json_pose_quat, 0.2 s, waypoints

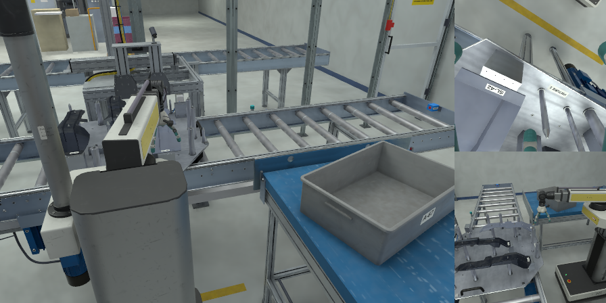R 551 -120 227, 0 0 -100, 0 100 0, 142, tips 0 -82 147, 71 41 147, -71 41 147. Camera -822 -36 890, 85 -24 -47, -28 -96 0
{"arm": {"position": [0.551, -0.120, 0.227], "rotation": [0.000, 0.000, 1.000, 0.000], "gripper": 0.142, "thumb": [0.000, -0.082, 0.147], "index": [0.071, 0.041, 0.147], "middle": [-0.071, 0.041, 0.147]}}

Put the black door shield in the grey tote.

{"arm": {"position": [0.551, -0.120, 0.255]}}
